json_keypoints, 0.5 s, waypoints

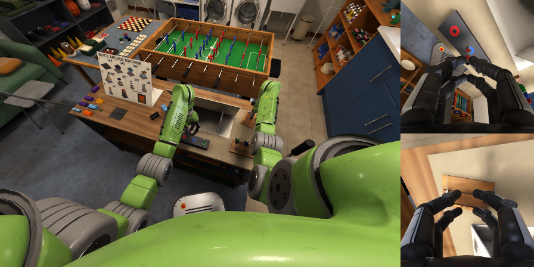R 569 -454 840, 12 -10 -99, -83 53 -15, 18, tips 18 -17 146, 18 17 146, -18 17 147, -18 -17 147. L 479 -26 902, -13 -6 -99, 39 -92 0, 3, tips 18 10 147, 18 -9 147, -18 -5 146, -18 6 145. Base. Camera 99 -13 1548, 49 -8 -87, -16 -99 0
{"right": {"points": [555.1, -442.3, 959.1, 585.0, -463.9, 843.3, 553.3, -443.7, 837.6], "thumb": [18.4, -17.0, 146.4], "index": [18.4, 17.0, 146.4], "middle": [-18.4, 17.4, 146.9], "ring": [-18.4, -17.4, 146.8]}, "left": {"points": [494.5, -19.0, 1021.0, 483.0, -36.7, 902.3, 474.1, -15.7, 902.2], "thumb": [18.4, 9.7, 146.6], "index": [18.4, -9.0, 147.1], "middle": [-18.4, -5.4, 145.6], "ring": [-18.4, 5.9, 145.3]}, "base": [0.0, 0.0, 0.000]}

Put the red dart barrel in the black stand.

{"right": {"points": [610.5, -456.2, 934.6, 630.2, -499.0, 822.6, 601.6, -475.1, 814.9], "thumb": [18.4, -16.4, 146.4], "index": [18.4, 16.5, 146.3], "middle": [-18.4, 17.7, 146.8], "ring": [-18.4, -18.0, 146.8]}, "left": {"points": [520.3, 32.5, 1008.5, 504.1, 2.7, 893.0, 489.8, 16.6, 893.1], "thumb": [18.4, -0.5, 142.1], "index": [18.4, 6.2, 140.3], "middle": [-18.4, 5.5, 140.3], "ring": [-18.4, -4.7, 140.1]}, "base": [0.1, 0.2, 0.000]}
